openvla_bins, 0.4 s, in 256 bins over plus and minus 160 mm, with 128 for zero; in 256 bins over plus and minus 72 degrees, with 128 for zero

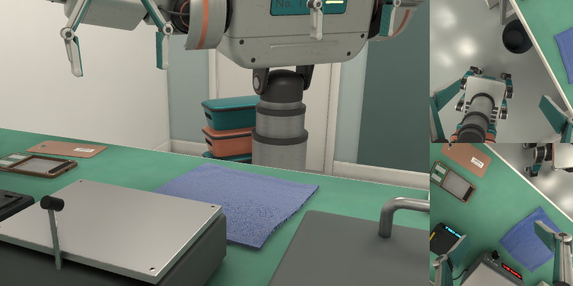R -146 -118 681, 1 95 32, 89 -15 42, 122. L 256 -196 818, 1 95 32, -93 13 -34, 144. Camera 292, -1 -95 -32

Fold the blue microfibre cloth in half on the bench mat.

186 155 103 128 81 112 151 128 128 128 128 128 128 255
